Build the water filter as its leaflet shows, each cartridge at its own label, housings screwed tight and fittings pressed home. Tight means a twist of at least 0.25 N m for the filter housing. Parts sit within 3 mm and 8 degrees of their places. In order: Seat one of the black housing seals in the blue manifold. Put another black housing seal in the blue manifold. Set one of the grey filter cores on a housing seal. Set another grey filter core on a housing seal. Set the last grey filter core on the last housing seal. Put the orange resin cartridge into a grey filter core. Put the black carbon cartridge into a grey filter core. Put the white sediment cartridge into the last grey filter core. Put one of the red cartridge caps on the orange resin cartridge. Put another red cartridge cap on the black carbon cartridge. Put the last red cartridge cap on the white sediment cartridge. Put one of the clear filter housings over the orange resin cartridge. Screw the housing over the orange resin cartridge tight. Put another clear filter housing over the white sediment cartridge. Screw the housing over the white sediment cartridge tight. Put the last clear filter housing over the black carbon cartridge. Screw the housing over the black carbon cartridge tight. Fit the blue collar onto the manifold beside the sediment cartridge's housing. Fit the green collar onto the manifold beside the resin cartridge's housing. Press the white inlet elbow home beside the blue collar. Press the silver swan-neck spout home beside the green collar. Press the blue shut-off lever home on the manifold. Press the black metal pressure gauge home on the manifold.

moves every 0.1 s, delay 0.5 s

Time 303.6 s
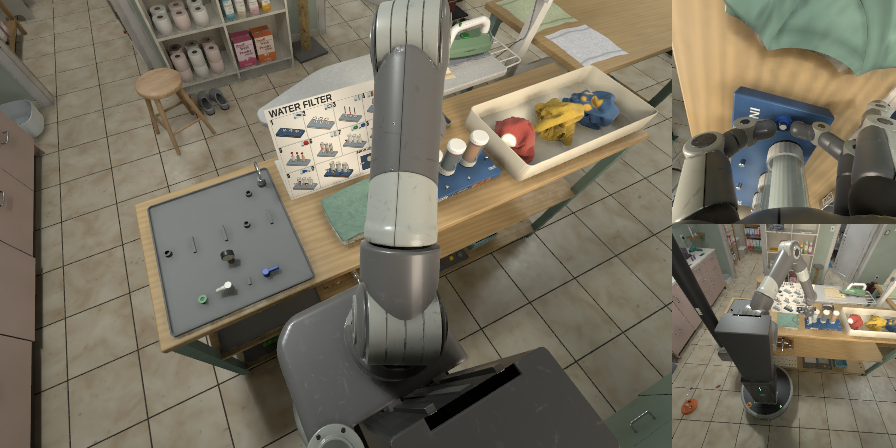C560 R565714408509599507438500579016t500479658i530612668m500518660r470609669e527564357 E474560

R500499500t500499500i500501500m500499500
Rt500498500m500502500
Rt500497500i500502499m500503500
Rt500494500i500504497m500507500r500503498
Ri500508494m500506500r500509493
Ri500509492r500512491
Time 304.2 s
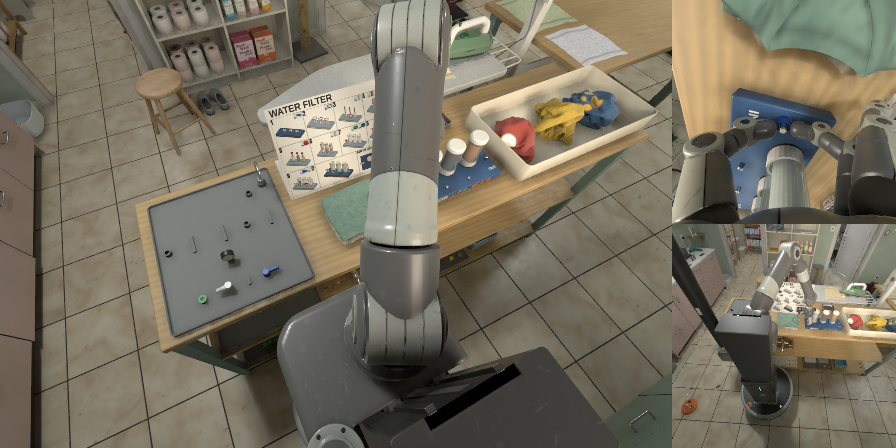C560 R565716408509599507438500579016t500478658i530611668m500518660r470609669e528565358 E474560

Ri500508493r500511492
Ri500505495r500507494
Ri500505496r500503497
R500499499i500508493r500502498
R500492499i500505496r500505496
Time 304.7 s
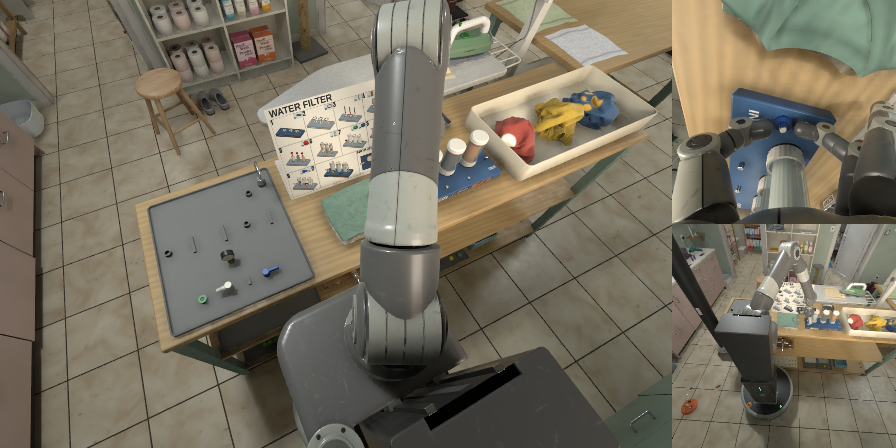C560 R565716408509599507438500579027t500473658i530617664m500524660r470614665e528565358 E474560

R499483499t500498500i500504497m500503500
R493470496e485480486
R485460492500501500500r500501499
R470461483500502500500
R458469475500502500500
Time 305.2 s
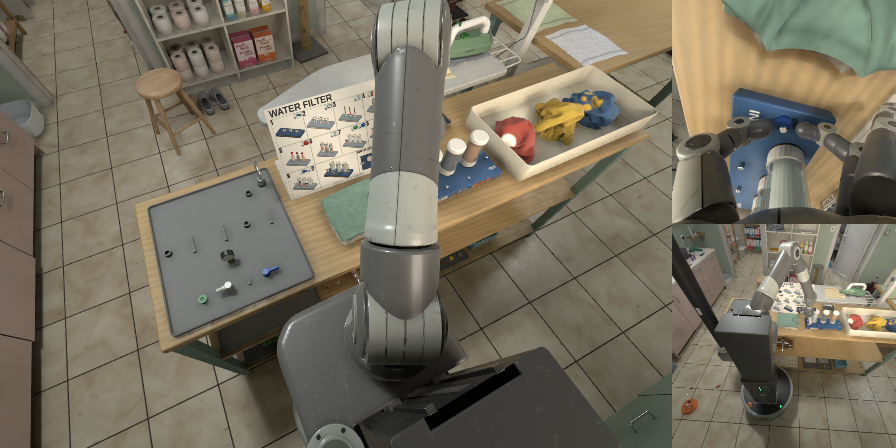C560 R565715407509599507438500579030t500472658i530623659m500525660r470621661e528565358 E474560

R450479471499503499500
R447486470499503499500
R445492469499503500500
R445496468499503500500
R446500468499503500500
